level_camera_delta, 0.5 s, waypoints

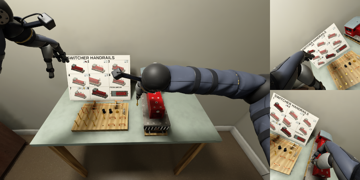R 14 348 362, -17 98 8, 9 -7 99, 0, tips 16 42 124, 17 54 126, 6 44 68, -10 41 61, -22 40 55. L -298 223 398, 0 100 0, 2 0 -100, 96, tips 15 12 123, 21 -106 124, 4 -106 125, -13 -107 122, -28 -104 102. Base. Camera 1375, 0 65 76, 100 0 0

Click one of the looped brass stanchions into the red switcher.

R634502516500500500500t501505498i501496498m500500500r500500500l500500500 L500500500500500500500 B500500500
